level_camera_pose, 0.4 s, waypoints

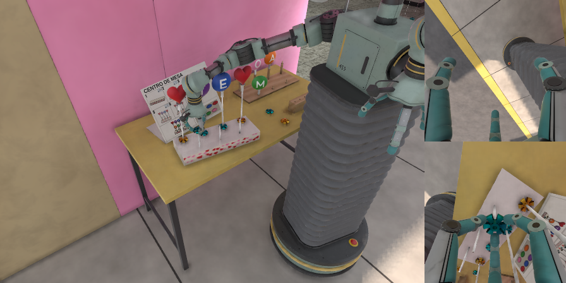R -100 822 1019, 1 100 0, -43 0 90, 36, tips 0 -26 146, 23 12 146, -23 12 146. L 431 464 554, 0 100 -1, -57 0 82, 142, tips 0 82 146, 71 -41 147, -71 -41 147. Base. Camera 988, -3 66 75, 100 4 0
R475706505501600500457500590036t500500500i500500500m500500500 L608616388500600499443500582142t500500500i500500500m500500500 B500500500

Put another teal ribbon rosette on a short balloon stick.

R475708505500600500457500590021t500503499i497498499m503497499 L608616389500600499443501582142
